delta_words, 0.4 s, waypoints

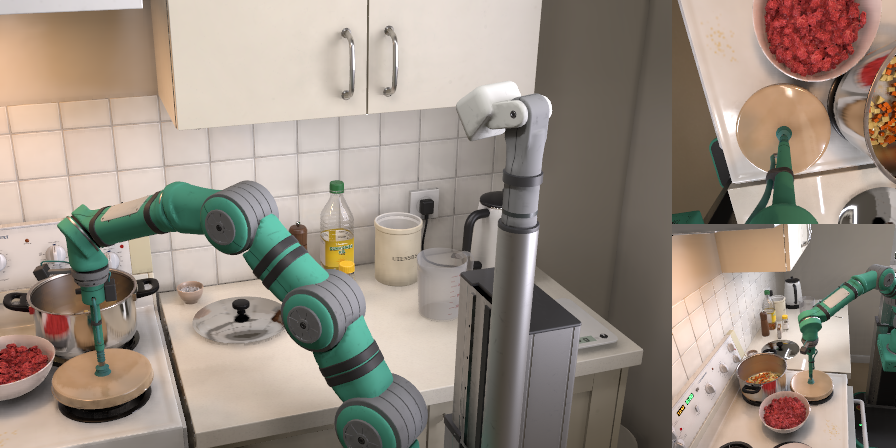R -474 903 1440, 0 100 0, -30 0 95, 0. Camera 952, 0 37 93, 100 0 0

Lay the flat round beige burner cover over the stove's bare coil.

R right 2 down 14 near 6 tipaway 0
